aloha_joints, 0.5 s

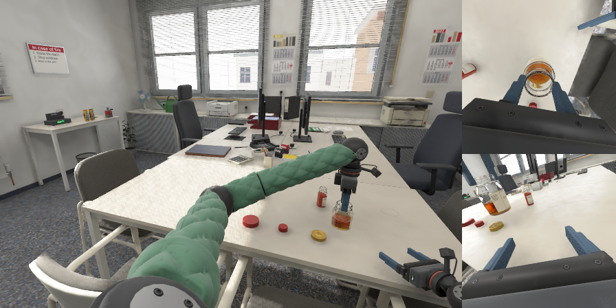R joints 52 -4 -60 66 -91 26 -48, 871 425 43, 26 95 -18, 96 -26 0, 100. L joints 58 61 -41 89 73 -109 149, 798 596 163, 0 0 -100, -75 -66 0, 53. Torso joints 528. Camera 103 93 611, 40 86 -32, 91 -42 -1
[1.004, 1.064, -0.710, 1.545, 1.275, -1.900, 2.602, 0.48, 0.914, -0.066, -1.049, 1.151, -1.582, 0.455, -0.831, 0.91, 0.528]

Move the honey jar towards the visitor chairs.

[1.122, 0.927, -0.849, 1.543, 1.273, -1.894, 2.719, 0.39, 0.913, -0.067, -1.049, 1.150, -1.582, 0.455, -0.832, 0.91, 0.529]
